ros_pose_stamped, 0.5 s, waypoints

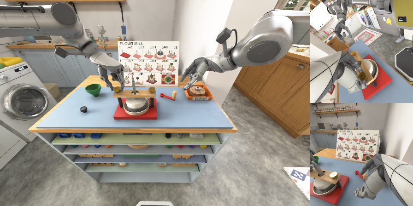R 519 -112 183, 0 58 -82, 100 -1 0, 28, tips 14 20 134, 17 81 135, 6 47 80, -11 44 71. L 533 178 145, 1 0 -100, 6 100 0, 11, tips 16 -32 134, 16 -71 135, 7 -48 68, -12 -46 61. Camera 140 1 384, 77 1 -63, 2 -100 0
right_pose: {position: {x: 0.5193, y: -0.1121, z: 0.1830}, orientation: {x: -0.677, y: -0.671, z: -0.214, w: 0.214}}
right_gripper: {position: 0.0281}
right_thumb: {thumb_x: 0.0135, thumb_y: 0.0198, thumb_z: 0.1342}
right_index: {index_x: 0.0166, index_y: 0.0813, index_z: 0.1352}
right_middle: {middle_x: 0.0063, middle_y: 0.0470, middle_z: 0.0800}
right_ring: {ring_x: -0.0106, ring_y: 0.0435, ring_z: 0.0711}
left_pose: {position: {x: 0.5327, y: 0.1782, z: 0.1454}, orientation: {x: 0.029, y: 1.000, z: 0.001, w: 0.005}}
left_gripper: {position: 0.0113}
left_thumb: {thumb_x: 0.0156, thumb_y: -0.0324, thumb_z: 0.1339}
left_index: {index_x: 0.0164, index_y: -0.0715, index_z: 0.1354}
left_middle: {middle_x: 0.0073, middle_y: -0.0483, middle_z: 0.0682}
left_ring: {ring_x: -0.0115, ring_y: -0.0465, ring_z: 0.0607}

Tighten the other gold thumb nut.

right_pose: {position: {x: 0.5193, y: -0.1121, z: 0.1828}, orientation: {x: -0.677, y: -0.671, z: -0.214, w: 0.214}}
right_gripper: {position: 0.0285}
right_thumb: {thumb_x: 0.0137, thumb_y: 0.0203, thumb_z: 0.1343}
right_index: {index_x: 0.0165, index_y: 0.0811, index_z: 0.1352}
right_middle: {middle_x: 0.0062, middle_y: 0.0472, middle_z: 0.0793}
right_ring: {ring_x: -0.0106, ring_y: 0.0437, ring_z: 0.0708}
left_pose: {position: {x: 0.5334, y: 0.1778, z: 0.1454}, orientation: {x: 0.346, y: 0.938, z: 0.000, w: 0.000}}
left_gripper: {position: 0.0000}
left_thumb: {thumb_x: 0.0155, thumb_y: -0.0419, thumb_z: 0.1310}
left_index: {index_x: 0.0183, index_y: -0.0601, index_z: 0.1321}
left_middle: {middle_x: 0.0073, middle_y: -0.0487, middle_z: 0.0689}
left_ring: {ring_x: -0.0116, ring_y: -0.0465, ring_z: 0.0607}
